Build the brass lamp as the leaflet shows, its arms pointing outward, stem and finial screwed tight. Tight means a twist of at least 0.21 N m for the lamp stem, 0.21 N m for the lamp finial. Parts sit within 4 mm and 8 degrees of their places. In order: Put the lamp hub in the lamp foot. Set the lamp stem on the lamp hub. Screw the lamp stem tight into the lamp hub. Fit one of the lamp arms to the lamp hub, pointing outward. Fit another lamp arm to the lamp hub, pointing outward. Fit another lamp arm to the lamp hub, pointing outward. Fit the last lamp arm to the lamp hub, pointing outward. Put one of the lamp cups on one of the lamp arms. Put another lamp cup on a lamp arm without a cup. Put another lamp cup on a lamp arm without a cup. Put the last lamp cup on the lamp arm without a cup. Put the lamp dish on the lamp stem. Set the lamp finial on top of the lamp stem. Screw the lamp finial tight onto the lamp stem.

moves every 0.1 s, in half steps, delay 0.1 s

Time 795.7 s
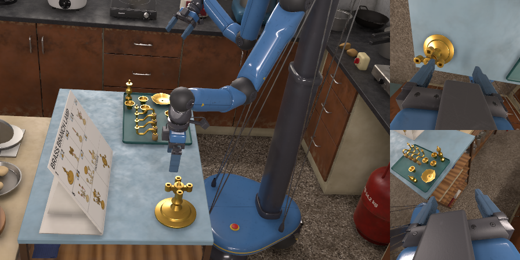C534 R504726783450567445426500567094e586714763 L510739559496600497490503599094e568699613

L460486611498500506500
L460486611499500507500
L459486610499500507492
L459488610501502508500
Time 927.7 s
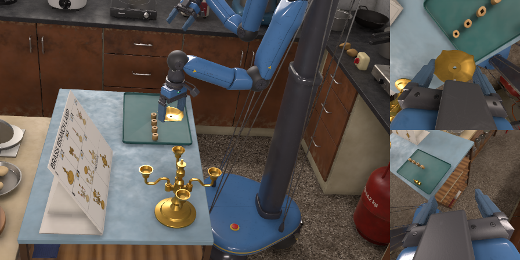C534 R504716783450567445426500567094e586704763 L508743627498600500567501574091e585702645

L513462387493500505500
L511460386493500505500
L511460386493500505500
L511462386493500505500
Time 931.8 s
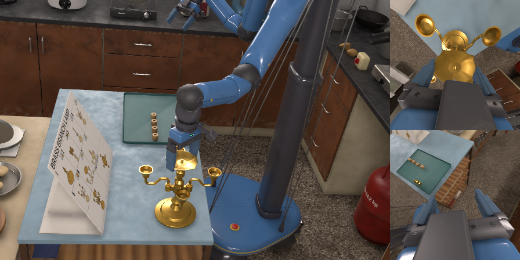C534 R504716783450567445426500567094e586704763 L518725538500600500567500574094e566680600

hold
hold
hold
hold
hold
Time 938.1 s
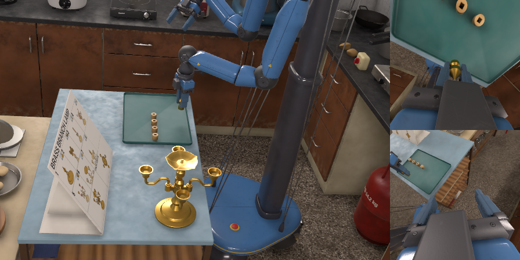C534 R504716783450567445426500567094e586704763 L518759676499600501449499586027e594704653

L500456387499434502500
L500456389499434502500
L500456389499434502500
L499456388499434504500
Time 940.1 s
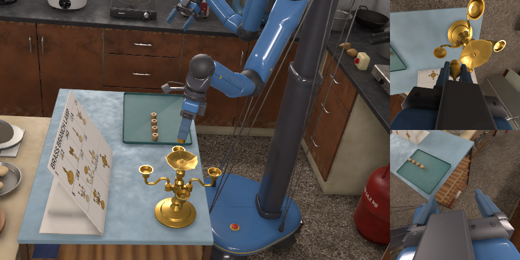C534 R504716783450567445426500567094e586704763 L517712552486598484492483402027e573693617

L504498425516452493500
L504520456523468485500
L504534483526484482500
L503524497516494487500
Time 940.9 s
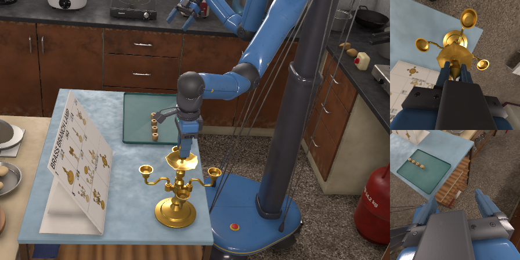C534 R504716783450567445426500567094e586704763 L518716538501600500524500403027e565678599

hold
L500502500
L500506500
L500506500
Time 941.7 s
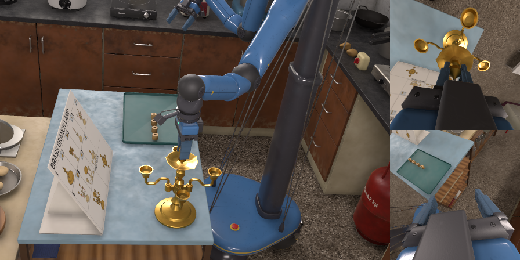C534 R504716783450567445426500567094e586704763 L518718538500600500523500403027e565679600

L500508500
L500508500
L500508500
L500506500
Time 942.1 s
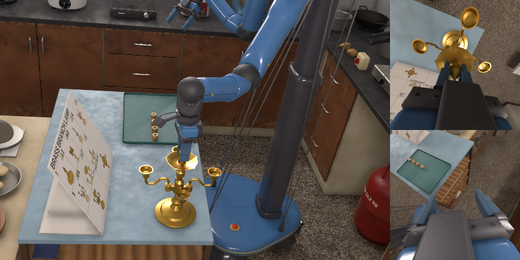C534 R504716783450567445426500567094e586704763 L519720538500600500523500403027e566679600

hold
hold
L500506500500526500500
L500506500500556500500
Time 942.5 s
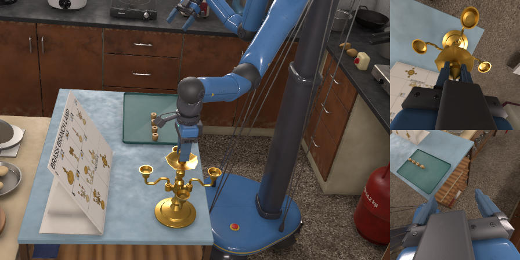C534 R504716783450567445426500567094e586704763 L519720538500600500521500402027e565679600

L500506500500580500500
L500506500500596500500
L500506500500602500500
L500506500500604500500
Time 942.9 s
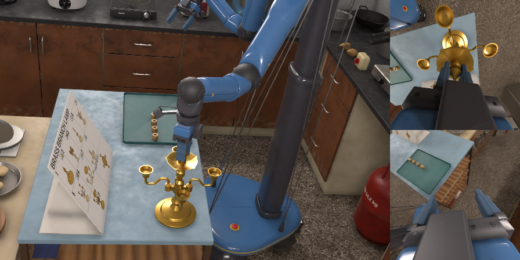C534 R504716783450567445426500567094e586704763 L519720538500600500459500409027e565679600

L500506500500606500500
L500506500501606498500
L502506501500604497500
L502506501498604499500
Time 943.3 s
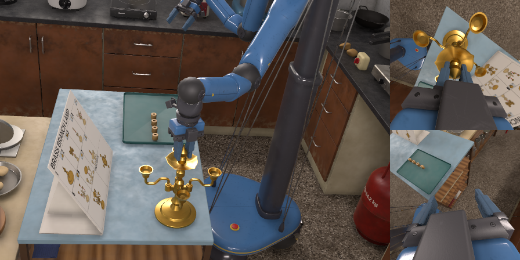C534 R504716784450567445426500567094e586704763 L518720538500600500406500465027e565679600

L502506501501604498500
L502506501501604498500
L502506501501604498500
L502504501501606498500
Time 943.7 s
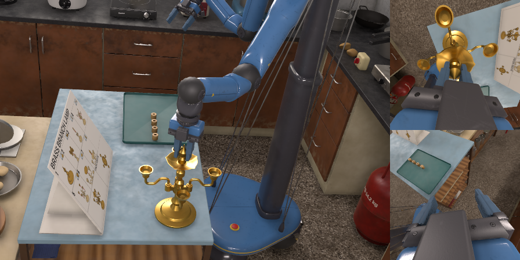C534 R504716783450567445426500567094e586704763 L518720538500600500409500542027e566679600

L502504501500604497500
L502504501500604497500
L502504501500604497500
L502504501498606499500
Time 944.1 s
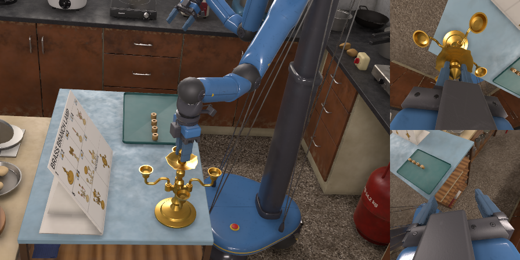C534 R504716783450567445426500567094e586704763 L518720538500600500466500594027e566679600

L502504501498606499500
L502504501498604499500
L502504501498604499500
L502504501500604500500
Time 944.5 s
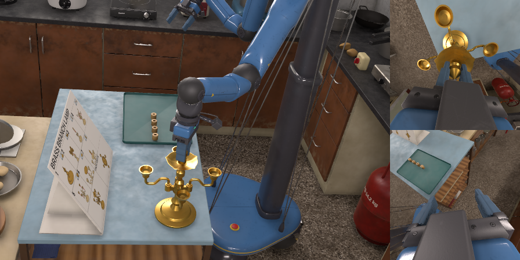C534 R504716783450567445426500567094e586704763 L518720538500600500543500590027e566679600

L502504501500604500500
L500504500500606500500
L500504500500606500500
L500504500500602500500
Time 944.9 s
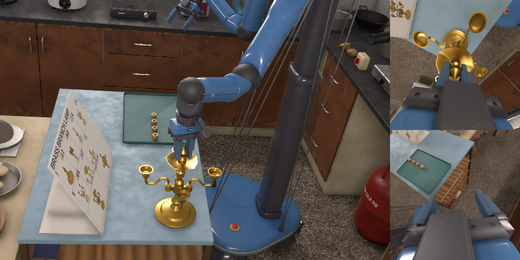C534 R504716783450567445426500567094e586704763 L518720538500600500594500533027e565679600

L500504500500586500500
L500504500500566500515
L500504500500538500509
L500504500500514500500
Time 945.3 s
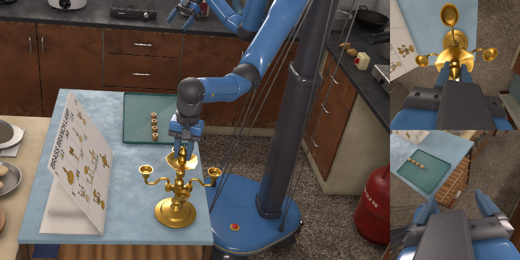C534 R504716783450567445426500567094e586704763 L518720538500600500597500476027e565679600

hold
hold
hold
L502500501
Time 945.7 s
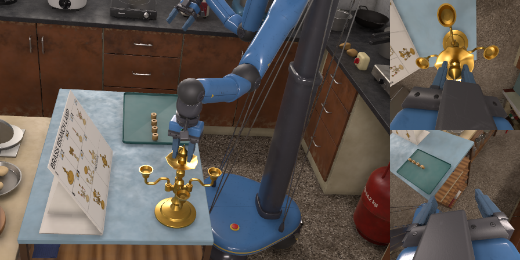C534 R504716783450567445426500567094e586704763 L518721538500600500596500473036e566679600

hold
L500498500500496500500
L500498500500472500500
L500500500500444500500
L500500500500418500500
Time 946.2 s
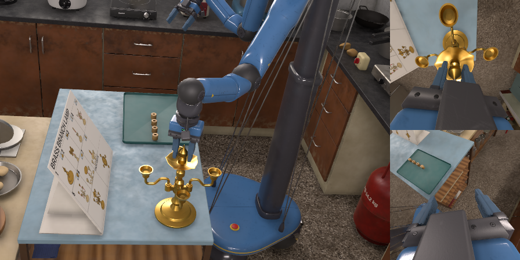C534 R504716783450567445426500567094e586704763 L518721538500600500598500482036e566679600

L500500500500400500500
L500500500500392500500
L502500501500390500500
L502498501500392500500
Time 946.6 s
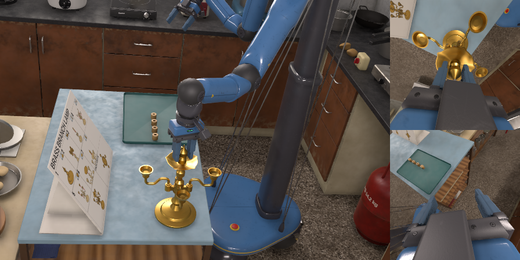C534 R504716783450567445426500567094e586704763 L518721538500600500586500551036e566679600

L500498500500392500500
L501500498500392500500
L501500498500390500500
L500500500500390500500
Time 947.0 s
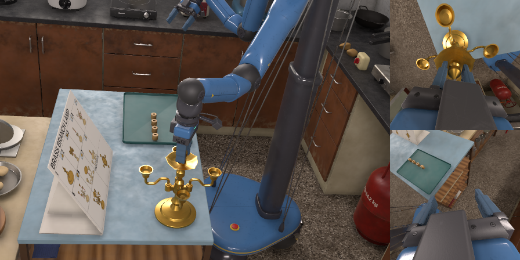C534 R504716783450567445426500567094e586704763 L519721538500600500520500598036e566680600

L500500500500390500500
L500500500500392500500
L500498500500392500500
L500498500500392500500
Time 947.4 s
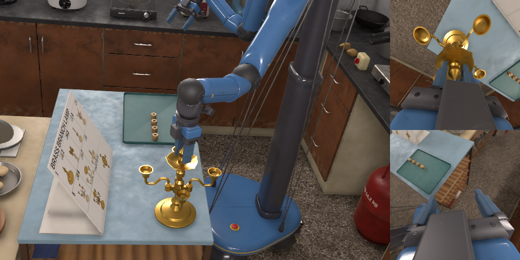C534 R504716783450567445426500567094e586704763 L519721538500600500440500580036e566679600

L500500500500390500500
L502500501499390502500
L502500501499392502500
L500500500500392500500
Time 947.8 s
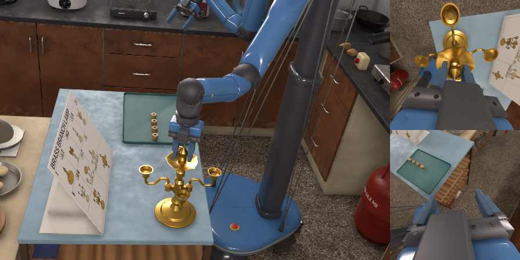C534 R504716783450567445426500567094e586704763 L519721538500600500400500510036e566680600

L500498500500390500500
L500498500500390500500
L500500500500390500500
L500500500499390502500
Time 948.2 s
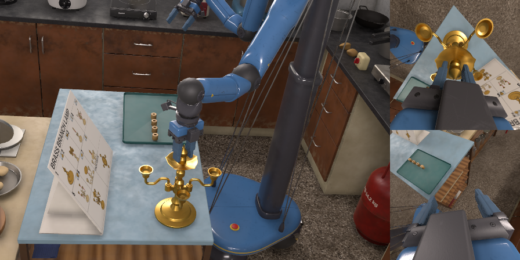C534 R504716783450567445426500567094e586704763 L519721538501600500426500433036e565679600

L500500500499392502500
L502500501500392500500
L500498500500394500500
L500500500499408502500
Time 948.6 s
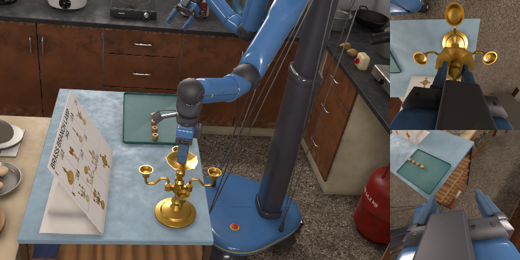C534 R504716783450567445426500567094e586704763 L519721538501600500500500400036e566679600

L500500500499430502492
L500500500500462500500
L500498500
hold
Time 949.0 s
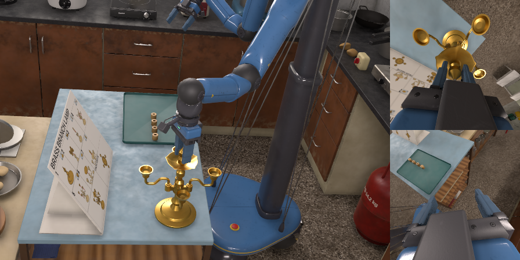C534 R504716783450567445426500567094e586704763 L518721538500600500550500414036e566680600

L502500501500500500492
hold
L500500500500500500492
hold
hold
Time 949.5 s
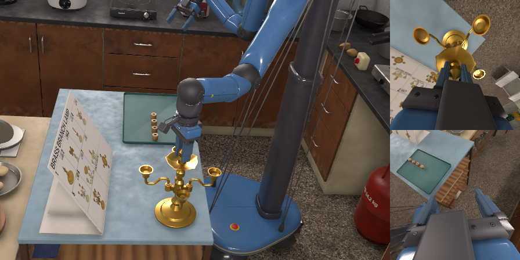C534 R504716783450567445426500567094e586704763 L518721538500600500551499414027e566679600

L500500500500528500500
L502500501500558500500
L502500501500584500500
L502500501501600498500
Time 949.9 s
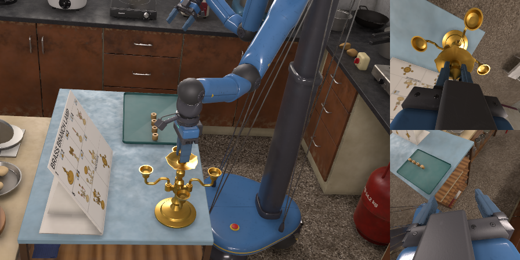C534 R504716783450567445426500567094e586704763 L518721538500600499523499403027e566680600

L502500501501606498500
L500500500500610500500
L500500500500610500500
L502500501501610498500
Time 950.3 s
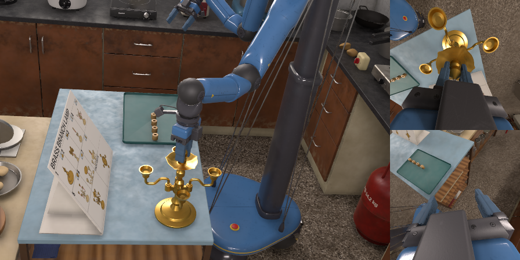C534 R504716783450567445426500567094e586704763 L518721538500600499445500417027e566680600

L502498501501608498500
L502498501501608498500
L502498501501610498500
L502498501500610497500
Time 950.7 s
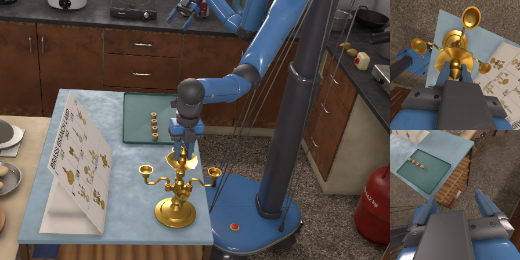C534 R504716783450567445426500567094e586704763 L518721538500600500401500485027e566680600

L502498501498608499500
L502498501500610497500
L502498501500610497500
L502498501498610499500
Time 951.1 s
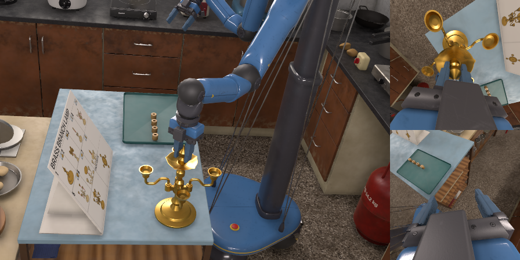C534 R504716783450567445426500567094e586704763 L518721538500600500423500563027e566680600

L500498500498608499500
L500498500498608499500
L502498501498610499500
L502498501498610499500
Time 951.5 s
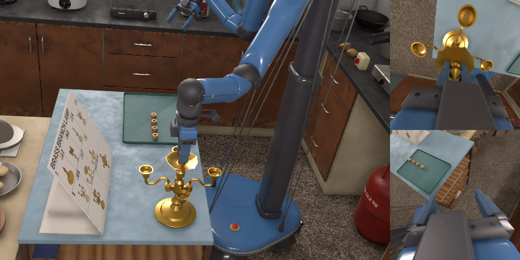C534 R504716783450567445426500567094e586704763 L518721538500600500495500600027e566680600

L502498501498608499500
L502498501498610499500
L500498500498610499500
L500498500500608500500
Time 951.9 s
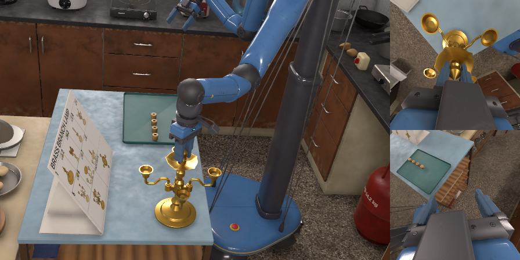C534 R504716783450567445426500567094e586704763 L518721538500600500571500571027e566680600

L500498500500608500500
L502498501500606500500
L502498501500592500500
L502498501500570500514
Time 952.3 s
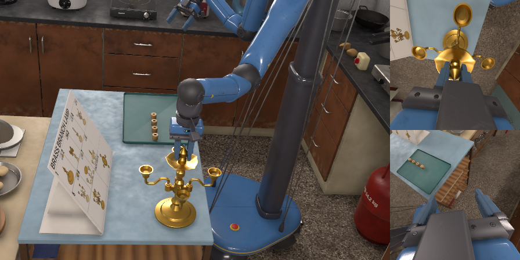C534 R504716783450567445426500567094e586704763 L518721538500600500600500498027e566680600

L502498501500538500509
L500498500500514500500
hold
hold
